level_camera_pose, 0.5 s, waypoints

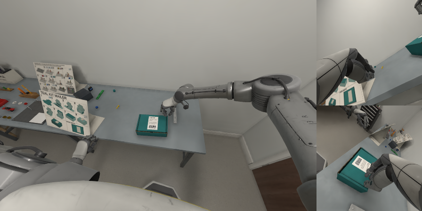R 68 622 461, 7 100 -1, -99 7 8, 10, tips 16 37 134, 25 63 136, 6 64 135, -11 64 132. L -409 679 294, 3 71 71, -4 71 -71, 0, tips 18 -45 134, 25 -55 136, 7 -55 134, -11 -56 132. Base. Head 14 49. Camera 791, 0 75 66, 100 0 0
R517655365507600499401507508010t500500500i500500500m500500500r500500500 L398670323503571571496571429000t500500500i500500500m500500500r500500500 B500500500 E500500

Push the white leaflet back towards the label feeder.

Rt500500499i499501500 L367685329495571570505570429000t501496499i499504499m500501500
